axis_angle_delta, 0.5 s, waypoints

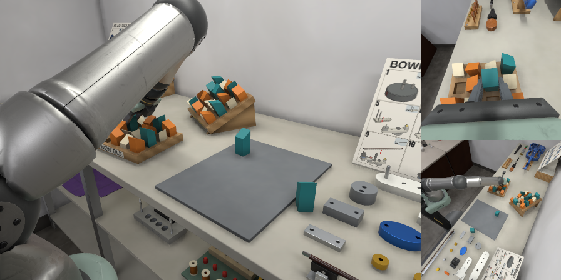R 719 -230 76, 60 37 -71, 51 -86 0, 31. Base. Camera -256 -128 406, 85 -34 -41, -38 -92 -4

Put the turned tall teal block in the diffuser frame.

position: 0.0 0.0 -1.4; rotation: -0.64 -0.59 -0.50 0.1; gripper: 2.9
base: 0.0 0.0 0.0
